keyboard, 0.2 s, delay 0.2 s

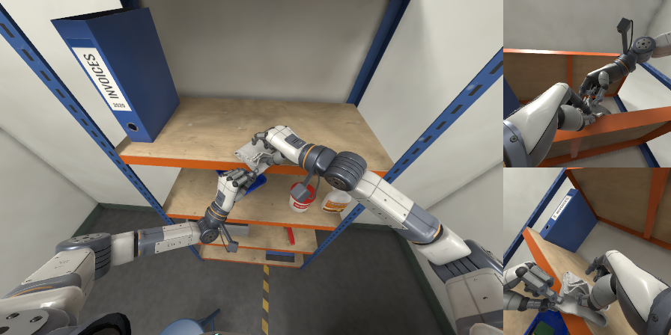R 24 319 352, -48 74 48, -50 -67 54, 27, tips 15 18 124, 15 75 126, 6 44 75, -10 40 66, -22 39 59. L 9 379 321, 74 -7 67, 11 99 -1, 0, tips 15 -39 126, 16 -53 126, 6 -45 63, -10 -43 56, -22 -42 51. Camera 1666, 0 74 67, 100 0 0

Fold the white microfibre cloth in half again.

R> d2 f2 s1 x9 thumb 0 2 0 index 0 -4 0
